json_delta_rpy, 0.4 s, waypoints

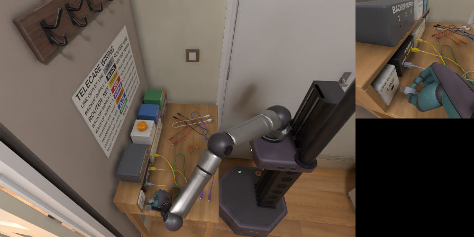R 628 343 845, 59 -2 -81, -3 -100 0, 2, tips 16 35 124, 17 59 125, 6 45 63, -10 43 56, -22 42 51. Base. Camera 394 685 1845, 14 -67 -73, -99 -13 -6

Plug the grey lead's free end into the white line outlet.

{"arm": {"position": {"x": 10.5, "y": 0.2, "z": -3.4}, "rotation": {"roll": 0.1, "pitch": -0.5, "yaw": 0.1}, "grip": 0.00, "thumb": {"thumb_x": 2.0, "thumb_y": 5.0, "thumb_z": -1.0}, "index": {"index_x": 0.0, "index_y": -7.0, "index_z": -2.0}, "middle": {"middle_x": -0.1, "middle_y": 0.1, "middle_z": 0.0}, "ring": {"ring_x": -0.1, "ring_y": 0.1, "ring_z": -0.3}, "little": {"little_x": 0.0, "little_y": 0.0, "little_z": -1.0}}}
